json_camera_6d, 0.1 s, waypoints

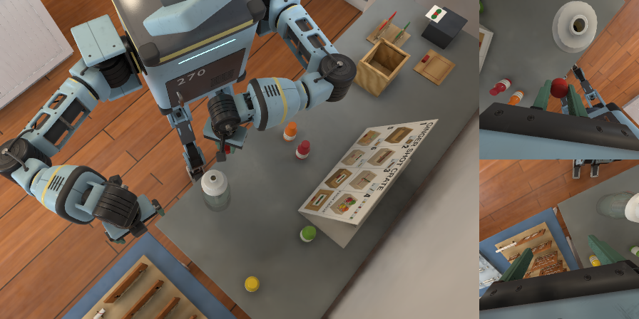R -253 170 928, 0 36 93, 80 -56 22, 108. L -39 -37 1069, -1 37 93, -95 -30 11, 31. Base. Camera 1219, 0 -37 -93
{"right": {"position": [-0.253, 0.170, 0.928], "rotation": [-0.604, -0.741, 0.291, 0.797, -0.563, 0.219], "gripper": 0.108}, "left": {"position": [-0.039, -0.037, 1.069], "rotation": [-0.323, 0.880, -0.348, -0.947, -0.302, 0.113], "gripper": 0.031}, "base": [0.000, 0.000, 0.000]}

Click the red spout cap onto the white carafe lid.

{"right": {"position": [-0.253, 0.170, 0.928], "rotation": [-0.595, -0.749, 0.293, 0.804, -0.555, 0.214], "gripper": 0.108}, "left": {"position": [-0.051, -0.016, 1.035], "rotation": [-0.315, 0.883, -0.346, -0.949, -0.294, 0.113], "gripper": 0.000}, "base": [0.001, 0.001, 0.000]}
